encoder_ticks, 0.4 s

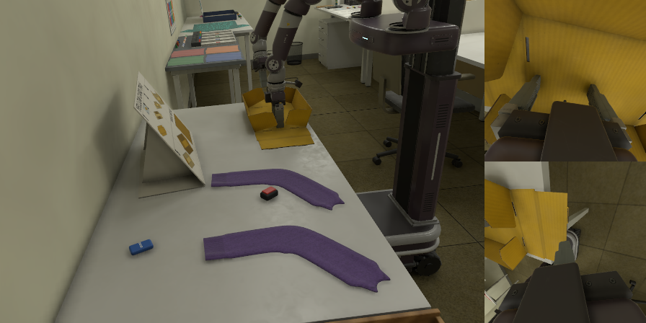R joints 30 80 -3 74 29 47 -65, 473 -338 51, -2 42 -91, 20 -89 -42, 0. L joints -19 63 29 66 0 23 19, 469 44 15, 0 0 -100, 0 -100 0, 94. Torso joints 778. Base. Camera 673 1447 556, -3 -89 -45, -99 8 -8
2390,2957,2012,2885,2375,2588,1311,0,1828,2766,2373,2797,2051,2306,2263,94,778,0,0,2048

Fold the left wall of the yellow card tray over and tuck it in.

2417,3044,2004,2796,2402,2633,1379,0,1828,2791,2369,2779,2050,2304,2265,94,777,0,0,2048
